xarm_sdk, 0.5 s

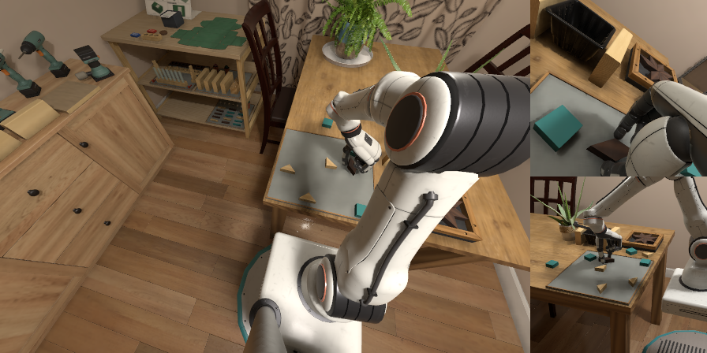R 542 -67 34, 0 0 -100, -15 -99 0, 23, tips 21 35 177, 22 97 178, 9 62 106, -14 57 94, -30 56 84. Base. Camera 7 175 668, 50 14 -85, 27 -96 0
arm.set_servo_cartesian([542.4, -67.1, 33.9, 180.0, 0.1, -8.4])
arm.set_gripper_position(141)
arm.move_thumb(21.4, 35.3, 176.6)
arm.move_index(21.8, 96.8, 178.4)
arm.move_middle(8.5, 61.7, 106.0)
arm.move_ring(-14.0, 57.3, 93.7)
arm.move_little(-30.4, 55.6, 84.3)
base.move(0.0, 0.0, 0.0)

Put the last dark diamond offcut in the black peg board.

arm.set_servo_cartesian([542.6, -67.1, 33.6, 180.0, 0.0, -8.4])
arm.set_gripper_position(0)
arm.move_thumb(21.5, 43.6, 176.2)
arm.move_index(22.0, 87.1, 177.7)
arm.move_middle(8.4, 61.5, 105.9)
arm.move_ring(-14.1, 57.5, 94.2)
arm.move_little(-30.1, 55.7, 84.4)
